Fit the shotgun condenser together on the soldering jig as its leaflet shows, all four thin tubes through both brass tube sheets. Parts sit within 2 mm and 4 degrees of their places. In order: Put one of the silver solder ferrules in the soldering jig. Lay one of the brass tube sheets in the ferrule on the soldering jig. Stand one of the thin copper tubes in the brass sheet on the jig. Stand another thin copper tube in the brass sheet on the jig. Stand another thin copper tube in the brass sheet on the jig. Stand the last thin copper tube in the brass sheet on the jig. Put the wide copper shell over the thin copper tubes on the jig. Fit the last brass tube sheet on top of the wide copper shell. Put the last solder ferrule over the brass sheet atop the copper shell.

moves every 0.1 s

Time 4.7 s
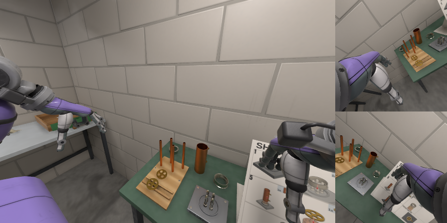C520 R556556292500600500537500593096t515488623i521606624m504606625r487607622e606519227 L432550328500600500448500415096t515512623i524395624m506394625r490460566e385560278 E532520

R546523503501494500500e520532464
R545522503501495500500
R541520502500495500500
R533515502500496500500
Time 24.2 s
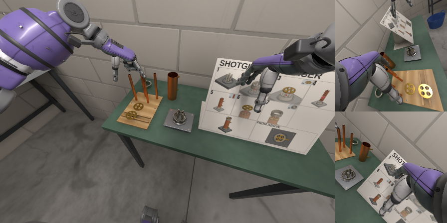C550 R562555319500600500503500600096t515488623i521606624m504606625r487607622e618521246 L464566358500600500403500477069t515511623i515397624m506456574r490460566e399540299 E517550

L501525500t500485501i499511501
L501540500t500487497i500509500
L501550500t500489491
L501555499t500495493i500507491
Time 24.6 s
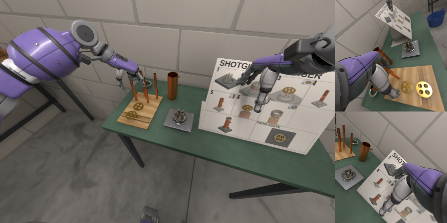C550 R562555319500600500503500600096t515488623i521606624m504606625r487607622e618521246 L464580358500600500403500477045t515493621i515409626m506456574r490460566e398544297 E517550

L502557498t500498495i500505493e499514495
L501550499t500498496i500504492
L499539499t500497497i500500501
L498525499t500493497i500505501m500500499r500500499
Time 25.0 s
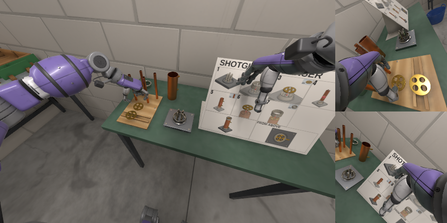C550 R562555319500600500503500600096t515488623i521606624m504606625r487607622e618521246 L464600357500600499403500477039t515490615i515415618m506457574r490460566e398549295 E517550

Lt498500500i500501497m501500500r500500501
Lt500502500i500501495m500500501r500500501
Lm500500501r500500501
L500500500
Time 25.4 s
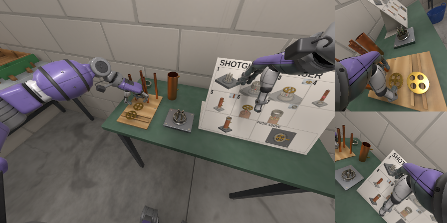C550 R562555319500600500503500600096t515488623i521606624m504606625r487607622e618521246 L464603357500600500403500477037t515489614i515417615m506457575r490460567e398550294 E517550

L500505500r500500499
L499513499
L499518499500500501500
L500518499
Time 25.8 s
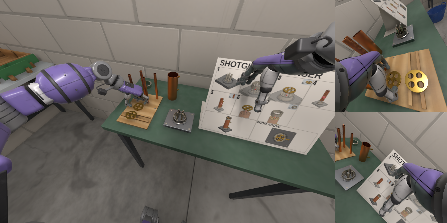C550 R562555319500600500503500600096t515488623i521606624m504606625r487607622e618521246 L464607357499600500403499477038t515490614i515417615m506457575r490460566e399552294 E517550

L500512500
hold
L499503500
hold
Lt499499499i500501499
L500504500t501495493i501505493
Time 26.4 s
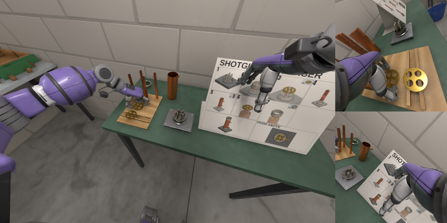C550 R562555319500600500503500600096t515488623i521606624m504606625r487607622e618521247 L464609357499600500403499477038t515490614i515417614m506457575r490460566e399553294 E517550

L499505500
L500505500t501495495i501505495
L499504500i500499500
L500504500t500497500i500502500m500500499
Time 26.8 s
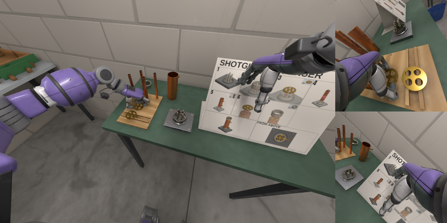C550 R562555319500600500503500600096t515488623i521606624m504606625r487607622e618521246 L464611357499600500403499477030t516484607i516422608m506457575r490460566e399553294 E517550

L500505500t500494499i501506499m500500497r500500497
L500506500t500493499i501508499
Lm500500497r500500497
Lm500500497r500500497
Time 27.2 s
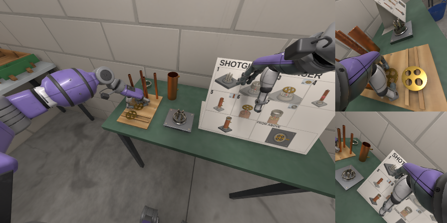C549 R562555319500600500503500600096t515488623i521606624m504606625r487607622e618521247 L464611357499600500403499477030t516484607i516422607m506456571r490460563e399554294 E517550

Lm500500497
Lm500500497r500500497
hold
Lm500500497r500499497
hold
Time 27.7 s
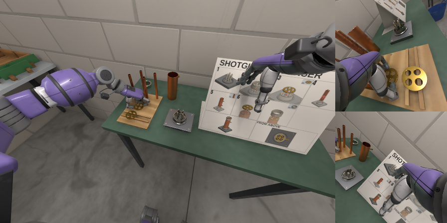C549 R562555319500600500503500600096t515488623i521606624m504606625r487607622e618521247 L464611357499600500403499477030t516484607i516422607m506456567r490460559e399554294 E517550

Lm500500497r500499498
L500502500
L500498499m500499498r500499498
L499493500
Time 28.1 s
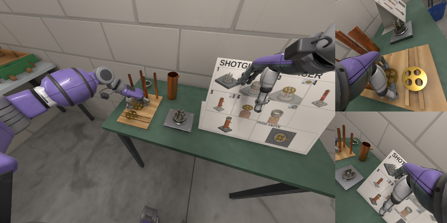C550 R562555320500600500503500600096t515488623i521606624m504606625r487607622e618521247 L464611357499600500403499477030t516484608i516422608m506456564r490458557e399553294 E517550

L499490500
L500488501
L500489500
L500490500
